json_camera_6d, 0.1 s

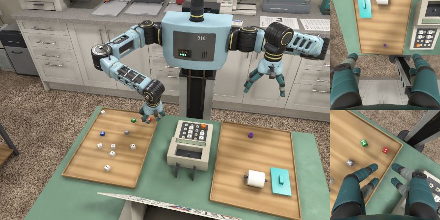R -61 33 1207, -8 49 87, 94 -25 23, 28, tips 19 -22 131, 19 22 131, -19 22 131, -19 -22 131. L 381 -81 998, 4 75 66, -97 -13 20, 112, tips 19 66 131, 19 -66 131, -19 -66 131, -19 66 131. Base. Camera 909, -4 -75 -66
{"right": {"position": [-0.061, 0.033, 1.207], "rotation": [-0.330, -0.834, 0.443, 0.941, -0.252, 0.226], "gripper": 0.028, "thumb": [0.019, -0.022, 0.131], "index": [0.019, 0.022, 0.131], "middle": [-0.019, 0.022, 0.131], "ring": [-0.019, -0.022, 0.131]}, "left": {"position": [0.381, -0.081, 0.998], "rotation": [-0.239, 0.646, -0.725, -0.970, -0.132, 0.203], "gripper": 0.112, "thumb": [0.019, 0.066, 0.131], "index": [0.019, -0.066, 0.131], "middle": [-0.019, -0.066, 0.131], "ring": [-0.019, 0.066, 0.131]}, "base": [0.000, 0.000, 0.000]}

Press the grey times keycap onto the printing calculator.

{"right": {"position": [-0.111, 0.035, 1.209], "rotation": [-0.137, -0.882, 0.450, 0.990, -0.115, 0.076], "gripper": 0.028, "thumb": [0.019, -0.022, 0.131], "index": [0.019, 0.022, 0.131], "middle": [-0.019, 0.022, 0.131], "ring": [-0.019, -0.022, 0.131]}, "left": {"position": [0.381, -0.081, 0.998], "rotation": [-0.239, 0.647, -0.724, -0.970, -0.131, 0.204], "gripper": 0.112, "thumb": [0.019, 0.066, 0.131], "index": [0.019, -0.066, 0.131], "middle": [-0.019, -0.066, 0.131], "ring": [-0.019, 0.066, 0.131]}, "base": [0.000, 0.000, 0.000]}
